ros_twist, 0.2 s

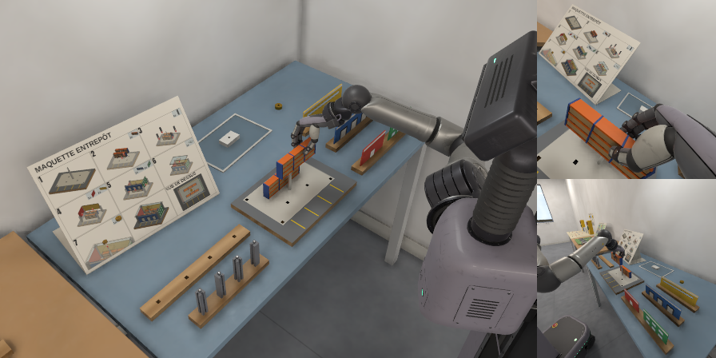R 400 -439 917, 20 34 -92, 87 -49 2, 15, tips 13 26 104, 18 54 105, 3 54 105, -11 53 102. Base. Camera 310 604 1809, 12 -71 -69, -99 -16 -1

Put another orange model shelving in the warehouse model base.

twist: {linear: {x: -0.005, y: -0.010, z: -0.202}, angular: {x: 0.02, y: -0.02, z: 0.00}}
gripper: {position: 0.000}
thumb: {thumb_x: 0.000, thumb_y: 0.000, thumb_z: 0.000}
index: {index_x: 0.000, index_y: 0.000, index_z: 0.000}
middle: {middle_x: 0.000, middle_y: 0.000, middle_z: 0.000}
ring: {ring_x: 0.000, ring_y: 0.000, ring_z: 0.000}
cmd_vel: {linear: {x: 0.000, y: 0.000}, angular: {z: 0.00}}
